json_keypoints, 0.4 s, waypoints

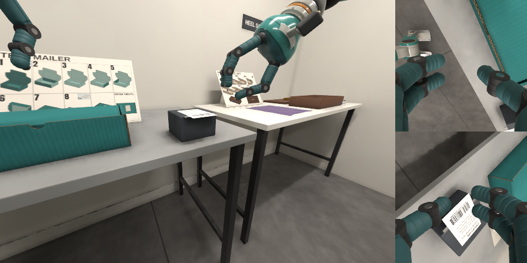R 483 -79 149, -7 66 -74, -10 74 67, 22, tips 0 -20 145, 12 19 147, -12 19 147. L 387 270 191, 0 1 -100, 100 0 0, 35, tips 0 26 145, 12 -25 147, -12 -26 146. Base. Head 0 19. Camera 189 0 150, 95 0 -33, 0 -100 0
{"right": {"points": [491.2, -158.7, 238.3, 485.0, -94.3, 135.1, 480.8, -63.5, 163.0], "thumb": [0.0, -19.8, 145.1], "index": [11.5, 18.9, 146.7], "middle": [-11.5, 19.3, 146.9]}, "left": {"points": [387.2, 269.1, 311.2, 414.0, 270.3, 191.1, 359.4, 270.0, 191.3], "thumb": [0.0, 26.4, 145.4], "index": [11.5, -25.3, 146.7], "middle": [-11.5, -25.6, 146.5]}, "base": [0.0, 0.0, 0.000], "head": [0.000, 0.331]}

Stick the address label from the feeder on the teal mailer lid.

{"right": {"points": [489.7, -175.0, 215.1, 487.6, -91.4, 126.4, 491.1, -66.2, 160.2], "thumb": [0.0, -20.6, 145.5], "index": [11.5, 19.2, 146.8], "middle": [-11.5, 19.3, 147.0]}, "left": {"points": [387.2, 268.7, 311.4, 414.2, 270.0, 191.3, 359.1, 269.8, 191.5], "thumb": [0.0, 26.8, 145.1], "index": [11.5, -25.0, 146.3], "middle": [-11.5, -25.7, 146.4]}, "base": [0.0, -0.1, 0.000], "head": [0.002, 0.331]}
